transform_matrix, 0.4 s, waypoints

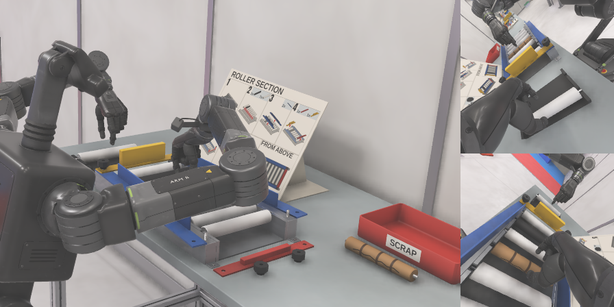R 505 49 911, 0 -1 -100, 0 100 -1, 26, tips 15 18 124, 15 75 126, 7 43 74, -10 40 66, -21 39 59. L 505 450 891, 1 0 -100, 1 100 0, 26, tips 15 -18 124, 15 -75 126, 6 -43 74, -10 -40 66, -21 -39 60. Base. Camera -509 -1389 1598, 59 73 -33, 79 -61 6
right matrix: -1.000 0.004 -0.001 0.505 0.004 1.000 -0.005 0.049 0.001 -0.005 -1.000 0.911; gripper: 0.026; thumb: 0.015 0.018 0.124; index: 0.015 0.075 0.126; middle: 0.007 0.043 0.074; ring: -0.010 0.040 0.066; little: -0.021 0.039 0.059
left matrix: -1.000 0.013 0.005 0.505 0.013 1.000 0.000 0.450 -0.005 0.000 -1.000 0.891; gripper: 0.026; thumb: 0.015 -0.018 0.124; index: 0.015 -0.075 0.126; middle: 0.006 -0.043 0.074; ring: -0.010 -0.040 0.066; little: -0.021 -0.039 0.060
base: 0.000 0.000 0.000

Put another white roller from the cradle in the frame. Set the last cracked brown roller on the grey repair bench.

right matrix: -1.000 0.006 0.001 0.505 0.006 1.000 -0.003 0.049 -0.001 -0.003 -1.000 0.903; thumb: 0.014 0.017 0.124; index: 0.015 0.075 0.125
left matrix: -1.000 0.012 0.007 0.505 0.012 1.000 0.001 0.450 -0.007 0.002 -1.000 0.880; gripper: 0.027
